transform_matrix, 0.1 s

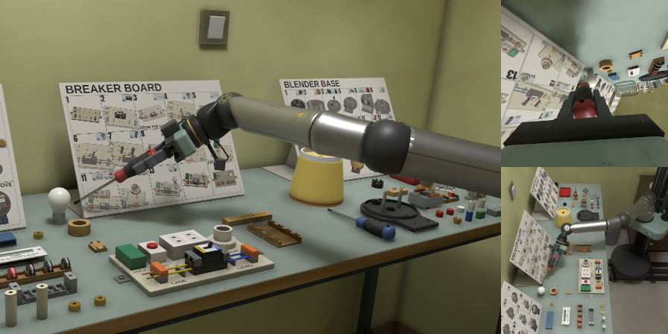R 895 -156 124, 80 19 -56, -23 97 0, 33. Camera 601 1122 500, 5 -96 -27, -99 -7 9
matrix: -0.548 -0.230 0.804 0.895 -0.131 0.973 0.189 -0.156 -0.826 -0.002 -0.563 0.124; gripper: 0.033

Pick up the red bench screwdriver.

matrix: -0.547 -0.230 0.805 0.899 -0.131 0.973 0.190 -0.154 -0.827 -0.001 -0.562 0.120; gripper: 0.000
